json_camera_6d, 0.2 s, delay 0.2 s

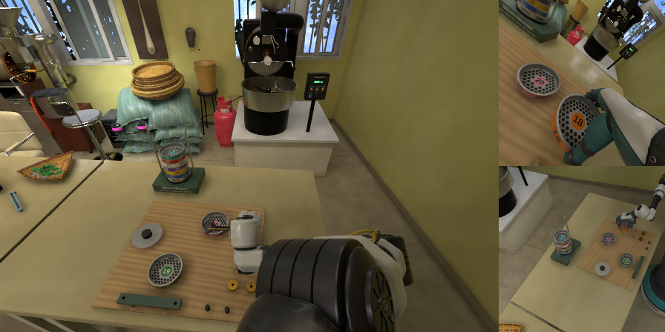R -15 243 759, 1 74 68, 9 -68 73, 96, tips 15 -12 121, 22 110 121, 4 106 125, -13 103 122, -28 101 104. Base. Head -62 38. Camera 747, -1 -78 -62
{"arm": {"position": [-0.015, 0.243, 0.759], "rotation": [-0.996, -0.052, 0.072, 0.088, -0.676, 0.732], "gripper": 0.096, "thumb": [0.015, -0.012, 0.121], "index": [0.022, 0.110, 0.121], "middle": [0.004, 0.106, 0.125], "ring": [-0.013, 0.103, 0.122], "little": [-0.028, 0.101, 0.104]}, "base": [0.000, 0.000, 0.000], "head": [-1.079, 0.671]}

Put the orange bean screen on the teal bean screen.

{"arm": {"position": [-0.021, 0.242, 0.759], "rotation": [-0.996, -0.049, 0.075, 0.088, -0.676, 0.732], "gripper": 0.091, "thumb": [0.013, -0.005, 0.122], "index": [0.020, 0.102, 0.125], "middle": [0.004, 0.099, 0.126], "ring": [-0.013, 0.102, 0.122], "little": [-0.028, 0.102, 0.104]}, "base": [0.061, 0.024, 0.000], "head": [-1.076, 0.670]}
